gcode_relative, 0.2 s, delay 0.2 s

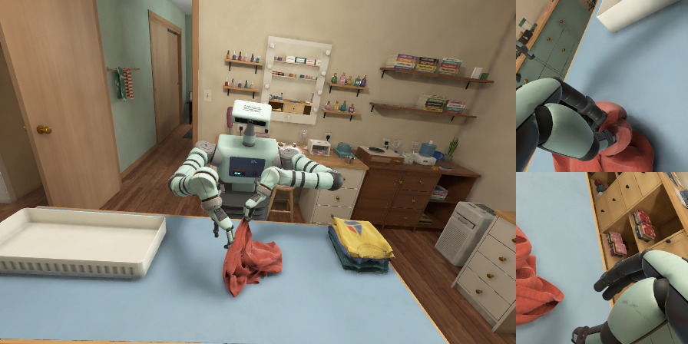R 675 -99 992, -5 -5 -100, 71 70 -7, 42, tips 12 12 104, 18 67 106, 3 67 105. L 462 6 931, 2 -3 -100, -70 72 -3, 0, tips 12 -39 102, 17 -48 105, 4 -45 104. Base. Camera 1281 -91 1514, -91 12 -41, 8 99 11

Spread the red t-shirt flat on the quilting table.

T1 G91 G1 X7.2 Y8.1 Z-15.8 A-0.7 B-2.3 C5.4 S42.6
